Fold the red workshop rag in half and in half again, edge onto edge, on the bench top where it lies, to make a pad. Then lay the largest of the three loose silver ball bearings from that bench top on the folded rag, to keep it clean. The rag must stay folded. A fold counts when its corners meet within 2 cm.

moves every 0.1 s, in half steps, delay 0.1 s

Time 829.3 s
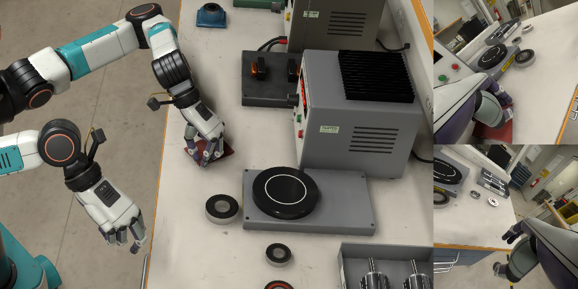C541 R467737451501600501586499448050t515515622i524580623m506580623r491531578l482532570e365705447 L503763534493599490411499546012t515465621i523438623m506437622r492471570l483469561e465735629

L500490500t500512501i500489500r500498506l500499504
L499482502i500495499r499498504l500500502
L502474505l499499505
L509470514i500500499
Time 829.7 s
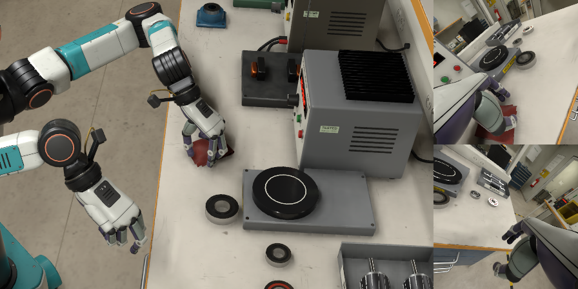C541 R467737451501600501586499448050t515515622i524580623m506580623r491531578l482532570e365705447 L503761534493599490411498547039t515479622i523425624m506425623r491469577l483469567e465734629

L513472522
L513482522
L511490517
hold
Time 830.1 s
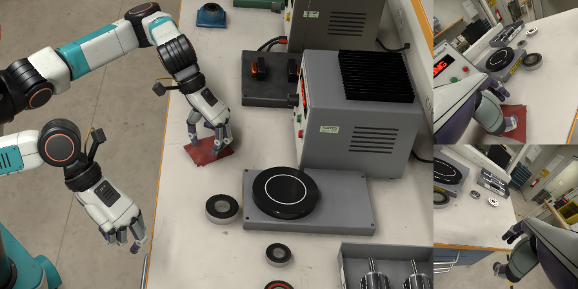C541 R467737451501600501586499448050t515515622i524580623m506580623r491531578l482532570e365705447 L506756538493599490411499546040t515480622i523425623m506425623r491468579l482468570e465735630

hold
hold
L500490489501508496500t500503500i500497500m500496500
L499480474502518494500t500507500i500493500m500493500
